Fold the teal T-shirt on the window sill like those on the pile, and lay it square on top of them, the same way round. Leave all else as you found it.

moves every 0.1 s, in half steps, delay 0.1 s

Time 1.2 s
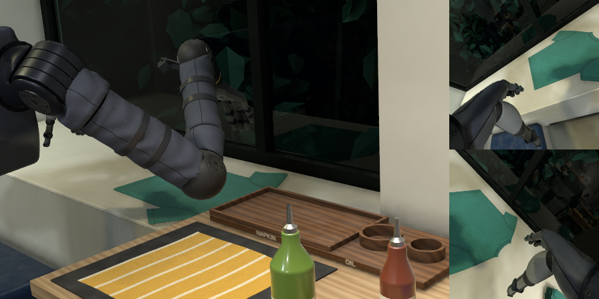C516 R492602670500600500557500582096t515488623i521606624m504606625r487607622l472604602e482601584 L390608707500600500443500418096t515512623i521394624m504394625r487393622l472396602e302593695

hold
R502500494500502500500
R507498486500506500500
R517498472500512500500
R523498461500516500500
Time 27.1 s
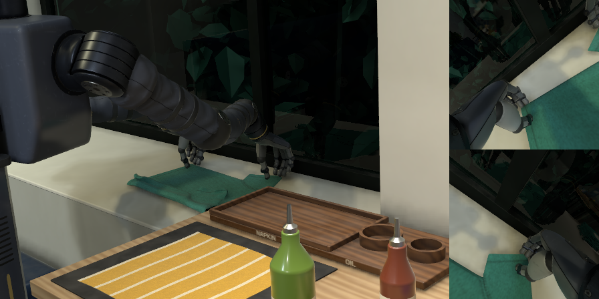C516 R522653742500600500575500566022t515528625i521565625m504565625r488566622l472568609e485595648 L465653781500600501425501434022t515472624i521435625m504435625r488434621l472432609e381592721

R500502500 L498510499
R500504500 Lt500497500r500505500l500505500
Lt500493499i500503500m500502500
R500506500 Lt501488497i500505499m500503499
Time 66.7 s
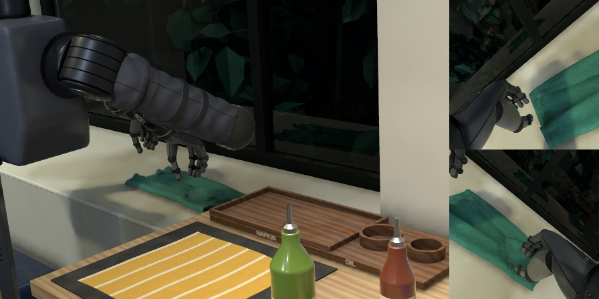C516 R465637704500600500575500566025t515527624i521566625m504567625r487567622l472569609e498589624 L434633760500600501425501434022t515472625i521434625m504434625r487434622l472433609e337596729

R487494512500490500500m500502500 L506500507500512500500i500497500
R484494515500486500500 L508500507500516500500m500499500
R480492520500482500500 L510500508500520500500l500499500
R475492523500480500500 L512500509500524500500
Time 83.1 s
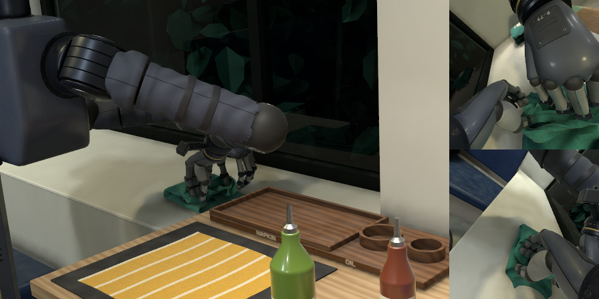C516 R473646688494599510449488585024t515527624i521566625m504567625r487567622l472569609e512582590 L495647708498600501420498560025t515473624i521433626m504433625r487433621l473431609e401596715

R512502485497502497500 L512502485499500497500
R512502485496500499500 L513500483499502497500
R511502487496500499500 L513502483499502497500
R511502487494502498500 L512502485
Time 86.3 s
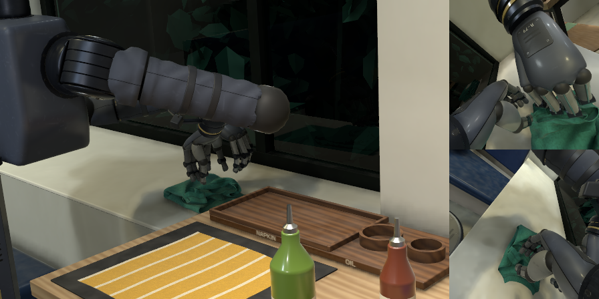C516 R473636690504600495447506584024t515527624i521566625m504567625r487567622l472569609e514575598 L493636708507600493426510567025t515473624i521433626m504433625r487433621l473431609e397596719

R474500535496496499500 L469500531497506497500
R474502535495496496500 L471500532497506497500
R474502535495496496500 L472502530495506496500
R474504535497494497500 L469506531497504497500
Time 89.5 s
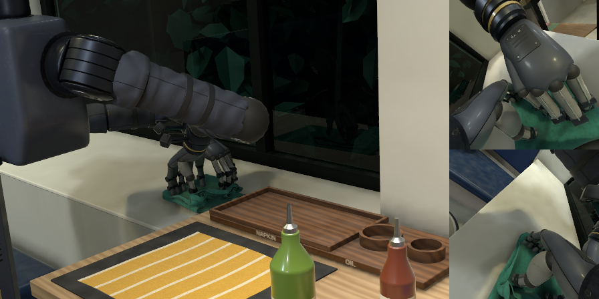C516 R463651704504600495439506579070t515507624i521592625m504592625r487588622l472590609e505584617 L482651719506600494434508575071t515499624i521412625m504413625r487412621l472410609e391599720

R504502495t500494500 L505502498i500495500m500496500
R502502494t500495500i500505500m500505500r500505500l500504498 L504502495t500507499i500493499m500494500r500495500l500496498
R504502495500500500500t500496500 L503502497i500494500m500494500
R504502495t500493499i500505499m500506500r500505500l499506498 L504502495502500501500t500507499i500493499m500492500r500495500l500495498
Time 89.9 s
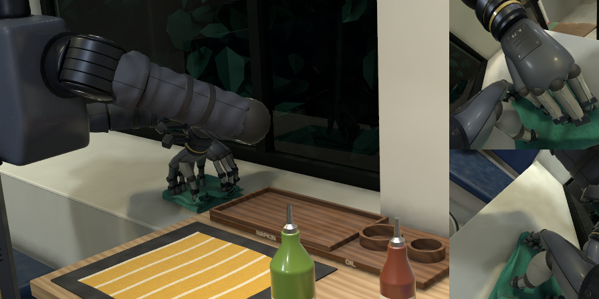C516 R464651703503600496439505579080t515501625i521596625m504596625r487593622l473590609e505584615 L482651718504600495434507575081t515503624i521406625m504408625r487407621l472408608e392599720

R504502495t500493499l499506498 L504502495t500505500i500496500
R504502495500500500500t500490499i500506500m499506500r500505500l499507497 L504502495t500507500i500497500m501492500r500495500l499493497
R504502495t500490499 L503502497
R504502495502500501500t501488498i500505499m499505500r500504500l500505498 L503502497t500505499i500498501m501493500r500495500l500496498
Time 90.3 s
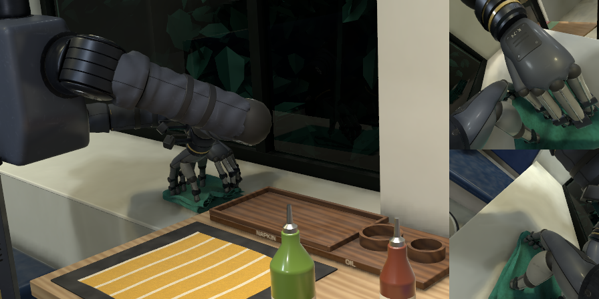C516 R464651702503600497439504579089t514497625i521602625m504601625r487598622l472597606e506584614 L483652718504600496434506575093t515509624i521400625m504400625r487402622l472402606e392599719

R505502493t501488497i500503499m500505500r500503500 L504502495501500503500m500495500
R505502493t502487496i500505498m500508500r500505500l500505497 L504500495t500506498i500497500m500493500r500495500l500497498
R504502495t500498500 L506500496t500505498m499493499
R503500497499500502500i500503498m500506499r500505500l500504498 L503502497t500506498i500496499m499492499r500495500l500496498
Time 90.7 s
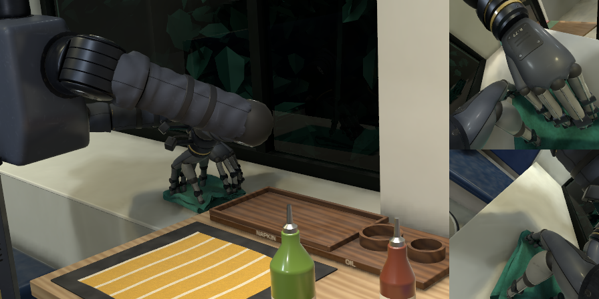C516 R465651701502600498439503579096t515485622i521607624m504607625r487603622l472601604e506584612 L484652717503600497434504575096t515513623i521397625m505395626r487397622l472400604e394598719

R503500497i500502499 L503502497m499495499
R503502497500500500500t500502501i500500501l500501500 L504500495t500502499m500498500
Ri500497501m500501500 L503500497502500501500t500499500m500503501
Ri500496502m500499501 Lt500498500m500505501
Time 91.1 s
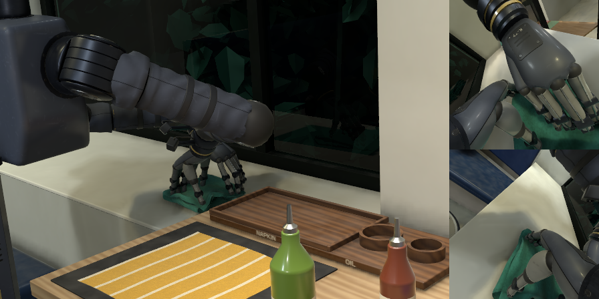C516 R466651700501600498439503579096t515488623i521610623m504611624r487607622l472604602e507584611 L485652716503600497434504575096t515517621i521394624m504389625r487393622l472396602e394598718

R500500500m500498501 Lt500497501
Rm500498501 Lt500497501
Rm500497500 Lt500497501
Lt499497501
Rm501497500
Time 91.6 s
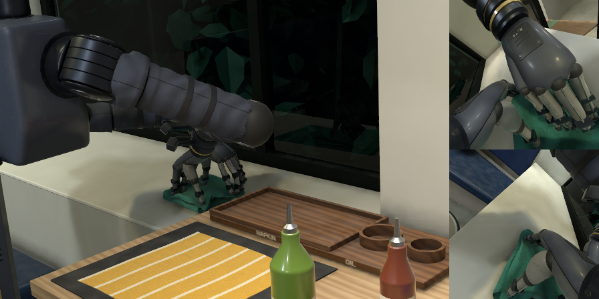C516 R466651700501600498439503579096t515488623i521606624m504609625r487607622l472604602e507584611 L485652716503600497434504575096t515514622i521394624m504393625r487393622l472396602e395598718

Lt500497501
Rm500498501
Rm500498501
hold
Rm500498500
Rm500498500
Lt500501500
Lt500503499
Lt499505498
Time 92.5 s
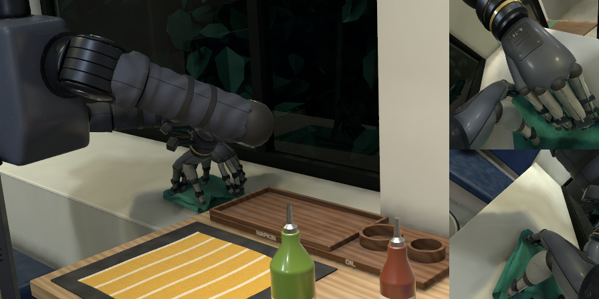C516 R466651700501600498439503579096t515488623i521606624m504606625r487607622l472604602e507584611 L485652716503600497434504575096t515512623i521394624m504393625r487393622l472396602e395598718

Lt499505498
Ri500499500 Lt499505498
hold
Lt500502499e497492509
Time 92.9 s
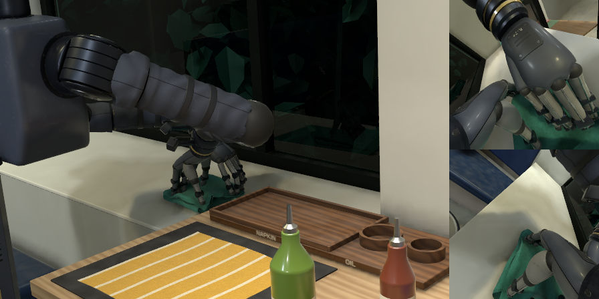C516 R466651700501600498439503579096t515488623i521605624m504606625r487607622l472604602e507584611 L485652716503600497434504575096t514518620i521394624m504393625r487393622l472396602e395598718

Le496480522
Lt501500500e496472528
Rm499499500 Le497470526
Le499468525
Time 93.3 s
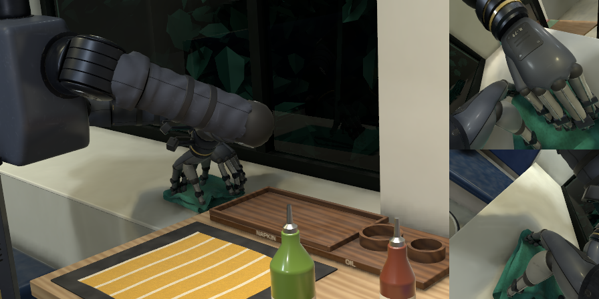C516 R466651700501600498439503579096t515488623i521605624m504606625r487607622l472604602e507585611 L485652716503600498434503575096t514519620i521394624m504393625r487393622l472396602e394595722

Lt500498501e501464526
Re503494503 Lt500496502e503464522
Ri500501500 Lt500494503e503464520
Lt500495502e506464517
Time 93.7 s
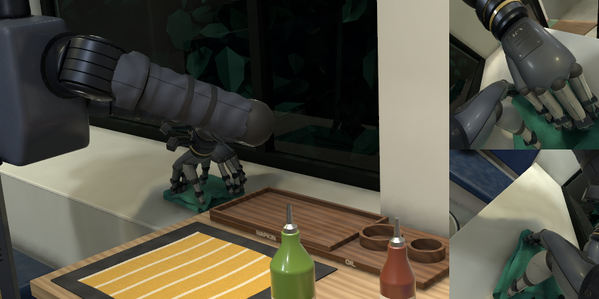C516 R466651700502600498439503579096t515488623i521605624m504606625r487607622l472604602e507584611 L485652716503600498434503575096t515516621i521394624m504393625r487393622l472396602e394587727

Ri500499500 Lt500496502e507464515
Ri500498500 Lt500497501
Ri500498500 Le503490503
Ri500498501m501500501
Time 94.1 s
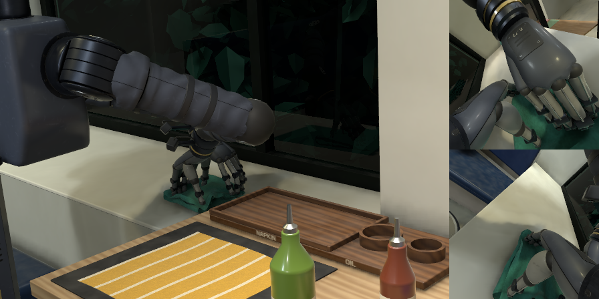C516 R466651700501600498439503579096t515488623i521605624m504606625r487607622l472604602e507584611 L485652716503600498434503575096t515513623i521394624m504393625r487393622l472396602e396580730

Ri500497501 Lt501498501
Ri500495501
Ri500495501
Ri500496501
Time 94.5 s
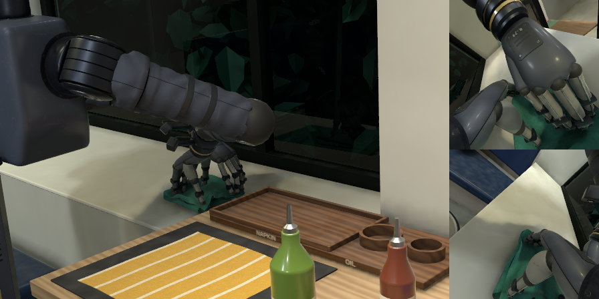C516 R466651700501600498439503579096t515488623i521601625m504606626r487607622l472604602e507584611 L485652716503600497434504575096t515511623i521394624m504393625r487393622l472396602e396580731

Ri500495501 Lt500499500
Ri500495501m500500499
Ri500495501e503492503
Ri500495502m500501499e509474512
Ri500495502e514454520 Lt500499500
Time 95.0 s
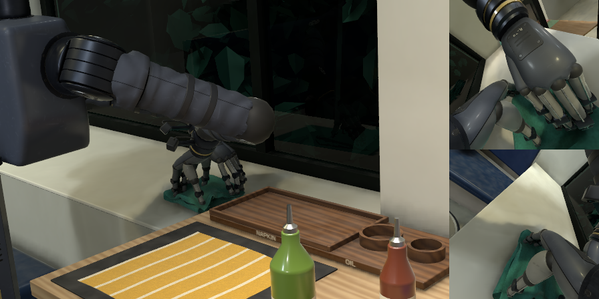C516 R466651700501600498439503579096t515488623i521597626m504605625r487607622l472604602e507583611 L485652716503600497434504575096t515511623i521394624m504393625r487393622l472396602e396580731

Ri500496501m499501500e514446524 Lt500500499
Ri500498500e511444528 Lt500502499
Ri500500499m499501500e507446528 Lt500503499
Re505446527 Lt499504499
